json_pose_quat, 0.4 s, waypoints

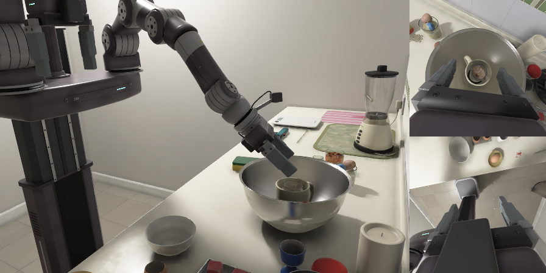R 340 -248 412, 0 0 -100, 0 -100 0, 94. L 685 56 156, 67 21 -71, 32 -95 1, 94. Camera 875 -653 457, -49 82 -31, 87 50 -5
{"right": {"position": [0.340, -0.248, 0.412], "rotation": [0.000, -1.000, 0.000, 0.001], "gripper": 0.094}, "left": {"position": [0.685, 0.056, 0.156], "rotation": [0.055, -0.914, -0.150, -0.374], "gripper": 0.094}}

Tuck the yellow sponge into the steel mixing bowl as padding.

{"right": {"position": [0.339, -0.248, 0.412], "rotation": [0.000, -1.000, 0.000, 0.000]}, "left": {"position": [0.622, 0.118, 0.177], "rotation": [0.058, -0.915, -0.149, -0.371]}}
